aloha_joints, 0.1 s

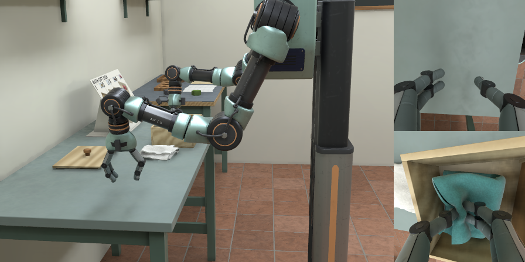R joints 17 40 72 52 -95 80, 480 -472 69, 0 24 -97, -1 -97 -24, 4, tips 0 -8 144, 12 13 145, -12 14 145. L joints 19 0 91 11 -110 4, 512 197 85, -1 -17 -98, -100 -1 1, 50, tips 0 34 146, 12 -33 147, -12 -33 147. Torso joints 800. Base. Camera 110 1551 563, 13 -96 -24, -99 -13 -2
[0.337, 0.003, 1.582, 0.189, -1.918, 0.077, 0.40, 0.000, 0.034, 0.146, 0.012, -0.033, 0.147, -0.012, -0.033, 0.147, 0.300, 0.702, 1.254, 0.904, -1.666, 1.396, 0.04, 0.000, -0.008, 0.144, 0.012, 0.013, 0.145, -0.012, 0.014, 0.145, 0.800, 0.000, 0.000, 0.000]

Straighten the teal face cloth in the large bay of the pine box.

[0.337, 0.003, 1.582, 0.189, -1.917, 0.077, 0.40, 0.000, 0.035, 0.146, 0.012, -0.032, 0.147, -0.012, -0.033, 0.147, 0.318, 0.700, 1.195, 0.952, -1.657, 1.359, 0.00, 0.000, 0.009, 0.135, 0.012, 0.000, 0.140, -0.012, 0.000, 0.140, 0.800, 0.000, 0.000, 0.000]
